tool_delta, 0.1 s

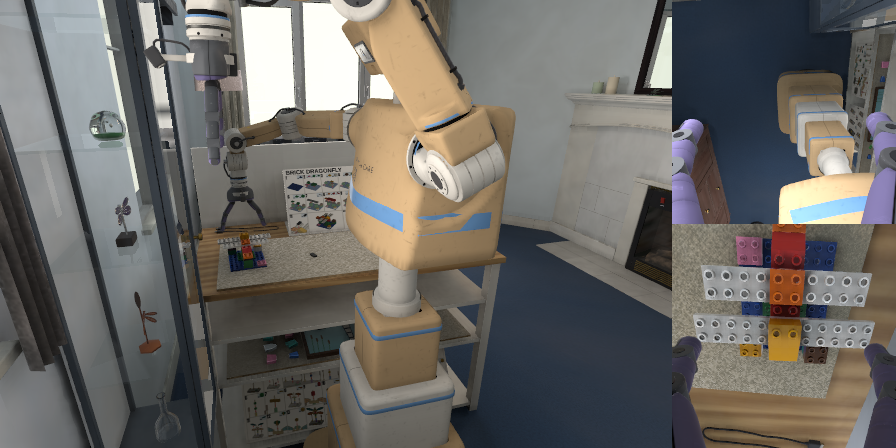R -342 493 1301, 0 100 0, -95 0 -31, 126, tips 0 -75 146, 0 74 147. L -184 95 593, -4 100 -1, -24 0 97, 126, tips 0 75 146, 0 -74 147. Base. Camera 641, 0 35 94, 100 1 0

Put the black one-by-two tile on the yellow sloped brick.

R502492497501499499490t500512500i500488500 L500500500 B500500500
